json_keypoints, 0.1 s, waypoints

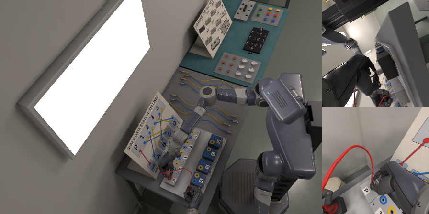R 573 205 82, -21 52 -82, 96 27 -8, 4, tips 14 32 125, 16 59 125, 7 44 70, -10 40 62, -21 39 56. L 452 263 74, 59 -77 -23, 79 61 -4, 4, tips 17 -33 106, 18 -60 108, 7 -44 69, -10 -41 62, -21 -39 57. Base. Camera 369 759 1633, 16 -53 -83, -98 -14 -11
{"right": {"points": [598.6, 142.4, 180.5, 561.3, 202.0, 82.5, 584.4, 208.6, 80.7], "thumb": [14.5, 32.4, 124.8], "index": [15.9, 58.7, 125.2], "middle": [6.6, 44.4, 69.8], "ring": [-10.2, 40.4, 62.5], "little": [-21.4, 39.0, 56.2]}, "left": {"points": [381.3, 355.9, 101.6, 461.5, 270.4, 73.3, 442.8, 255.9, 74.3], "thumb": [17.4, -33.1, 106.2], "index": [18.1, -60.1, 107.6], "middle": [6.5, -43.5, 68.7], "ring": [-9.8, -40.8, 61.8], "little": [-21.1, -39.1, 56.9]}, "base": [0.0, 0.0, 0.000]}

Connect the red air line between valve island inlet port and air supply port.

{"right": {"points": [598.8, 142.4, 179.1, 559.0, 201.2, 81.2, 587.4, 209.3, 79.0], "thumb": [15.1, 29.4, 124.1], "index": [14.8, 64.0, 125.1], "middle": [6.6, 44.3, 73.1], "ring": [-10.3, 40.7, 65.4], "little": [-20.7, 38.8, 59.2]}, "left": {"points": [381.6, 355.8, 102.0, 463.6, 272.0, 72.6, 441.1, 254.4, 73.9], "thumb": [17.3, -30.6, 106.4], "index": [17.6, -63.5, 108.0], "middle": [6.5, -43.6, 72.8], "ring": [-9.8, -40.7, 64.7], "little": [-20.8, -39.2, 58.9]}, "base": [-0.2, -0.1, 0.000]}
